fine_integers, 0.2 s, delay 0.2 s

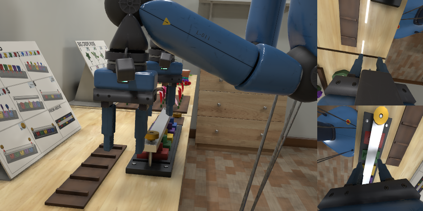R 359 -20 836, 0 0 -100, 93 37 0, 43. L 380 288 840, 0 0 -100, -100 0 0, 42. Camera 264 846 1016, 11 -98 -19, -99 -12 5
35854,-1994,83618,-17582,-26021,-54,4250,38014,28806,83971,22166,-22253,-7,4175

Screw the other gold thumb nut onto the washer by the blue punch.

35769,-8110,83701,-13534,-28328,18,4250,38017,28796,83969,22168,-22259,-11,4175
